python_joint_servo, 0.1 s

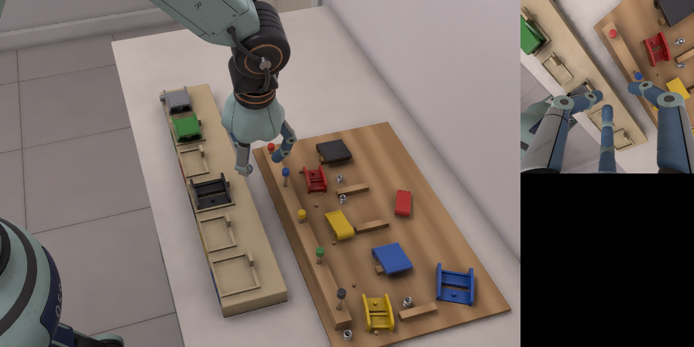R joints -7 16 115 10 42 60, 413 85 109, -2 13 -99, 48 -87 -13, 34, tips 0 -16 146, 37 21 147, -14 8 146. Torso joints 280. Base. Camera 273 -580 794, 16 67 -73, 97 -23 0
arm.servo_j([-0.119, 0.287, 2.000, 0.181, 0.732, 1.053])
arm.gripper.move(0.034)
arm.move_thumb(0.000, -0.016, 0.146)
arm.move_index(0.037, 0.021, 0.147)
arm.move_middle(-0.014, 0.008, 0.146)
torso.move(0.280)
base.move(0.000, 0.000, 0.000)

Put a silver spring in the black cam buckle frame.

arm.servo_j([-0.131, 0.377, 1.837, 0.113, 0.787, 1.164])
arm.gripper.move(0.027)
arm.move_index(0.026, 0.015, 0.147)
